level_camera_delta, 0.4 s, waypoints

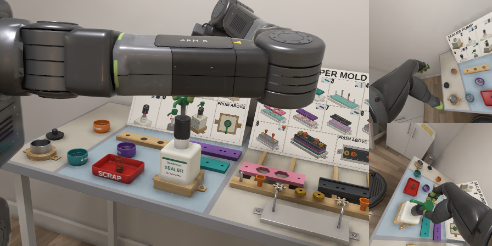R 11 271 879, 0 100 0, -82 0 58, 23, tips 16 26 124, 24 64 125, 7 65 125, -10 43 56, -22 42 51. L -313 45 1026, 0 100 0, -2 0 -100, 96, tips 15 12 123, 21 -106 124, 4 -106 125, -13 -107 122, -28 -104 102. Camera 516, 2 36 93, 100 -5 0

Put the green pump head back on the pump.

R501508500499500500485t504536485i497481493m498482492r500500501l500500500 L500500500500500500500
